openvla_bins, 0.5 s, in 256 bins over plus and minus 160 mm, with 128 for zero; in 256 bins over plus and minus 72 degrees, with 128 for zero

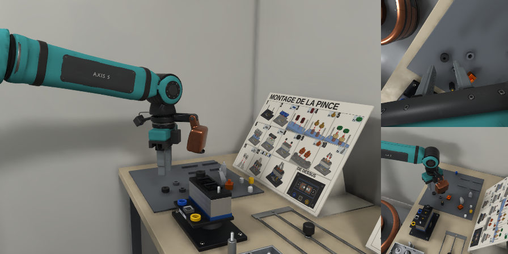R -72 118 876, 1 98 19, 26 -19 95, 36. Camera 364, -1 -98 -19

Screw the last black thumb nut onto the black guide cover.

128 156 134 129 128 129 84
